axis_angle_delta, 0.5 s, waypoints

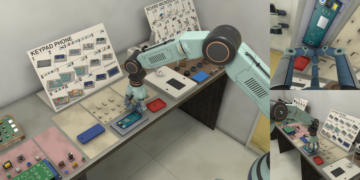R 567 -29 33, 0 -4 -100, 90 -43 2, 3, tips 0 -9 132, 9 5 133, -8 4 133. Camera 159 778 866, 36 -69 -63, -89 -46 0

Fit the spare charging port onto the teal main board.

position: -1.1 1.7 -0.8; rotation: -0.02 -0.01 1.00 5.4; gripper: 0.0; thumb: 0.0 0.3 -0.2; index: -0.4 -0.2 -0.3; middle: 0.5 -0.3 -0.4
